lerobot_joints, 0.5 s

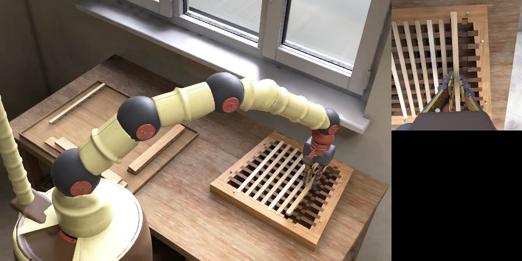R joints 34 54 21 51 0 54 -32, 670 -426 90, -1 0 -100, -2 -100 0, 13. Torso joints 259. Base. Camera -485 -761 1388, 59 43 -68, 58 -81 0
{"j1.pos": 33.6, "j2.pos": 53.5, "j3.pos": 21.1, "j4.pos": 51.5, "j5.pos": -0.2, "j6.pos": 54.3, "j7.pos": -32.2, "grip.pos": 10, "t1.pos": 259.2, "forward.pos": 0.0, "left.pos": 0.0, "turn_left.pos": 0.0}

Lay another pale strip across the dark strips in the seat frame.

{"j1.pos": 33.7, "j2.pos": 53.9, "j3.pos": 21.3, "j4.pos": 51.4, "j5.pos": -0.2, "j6.pos": 53.6, "j7.pos": -32.2, "grip.pos": 7, "t1.pos": 259.3, "forward.pos": 0.0, "left.pos": -0.1, "turn_left.pos": 0.0}
